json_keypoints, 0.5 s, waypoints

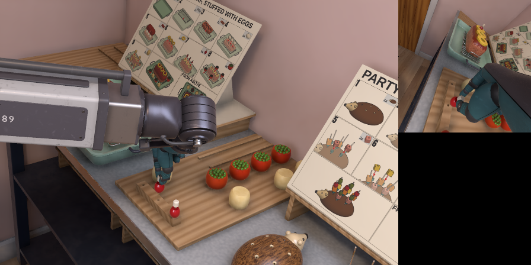R 538 -75 95, 0 0 -100, 22 98 0, 0, tips 15 38 121, 17 59 122, 7 33 70, -8 29 64, -17 31 56. Base. Camera 82 -802 731, 51 69 -52, 84 -53 12
{"arm": {"points": [537.7, -74.9, 214.7, 535.9, -84.8, 94.7, 540.2, -65.3, 94.7], "thumb": [15.4, 37.7, 121.4], "index": [17.1, 58.8, 121.7], "middle": [6.8, 32.7, 70.2], "ring": [-7.8, 28.6, 64.4], "little": [-16.9, 31.3, 56.2]}, "base": [0.0, 0.0, 0.000]}

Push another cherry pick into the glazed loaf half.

{"arm": {"points": [556.5, -20.4, 269.9, 553.3, -30.0, 149.9, 559.2, -10.9, 149.9], "thumb": [17.2, 55.0, 114.2], "index": [19.0, 43.5, 116.9], "middle": [6.8, 32.4, 70.9], "ring": [-7.9, 28.4, 64.0], "little": [-16.5, 31.2, 56.6]}, "base": [0.0, -0.2, 0.000]}
